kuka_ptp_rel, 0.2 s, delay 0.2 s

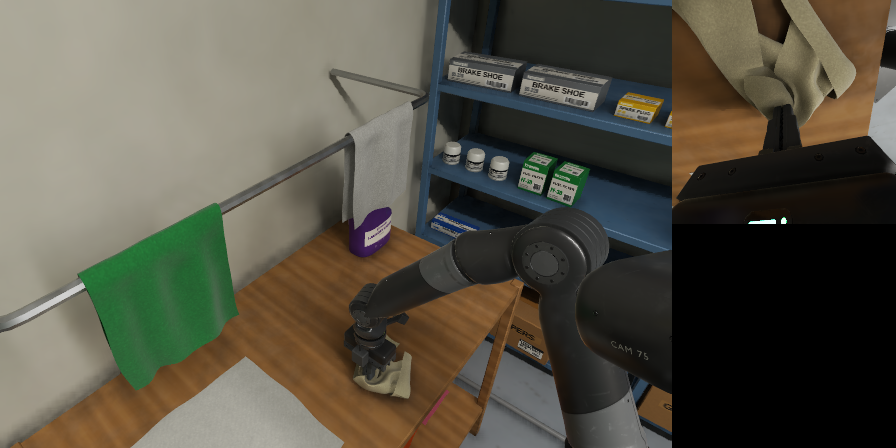R joints -20 25 24 116 -15 41 -82, 429 315 865, 0 0 -100, -70 -71 0, 2. Camera -207 417 1760, 81 -5 -59, -7 -100 -2

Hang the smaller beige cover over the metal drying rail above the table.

PTP_REL {A1 0.30, A2 0.06, A3 0.27, A4 0.12, A5 0.33, A6 -0.25, A7 -0.33}
GRIP(41.8)
